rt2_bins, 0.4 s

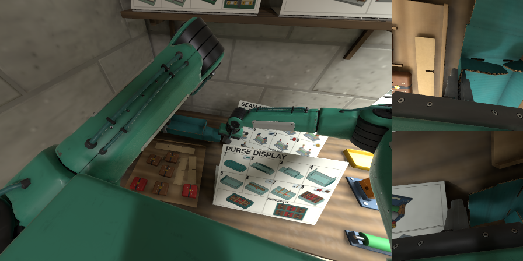R 606 0 934, 13 14 -98, -6 99 14, 0. L 563 346 946, 6 1 -100, 100 6 6, 2. Base. Head 17 49. Camera 132 23 1527, 63 19 -75, 29 -96 0

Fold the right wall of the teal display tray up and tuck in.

0 127 132 113 135 128 128 255 128 128 128 128 128 128 255 128 128 128 128 128
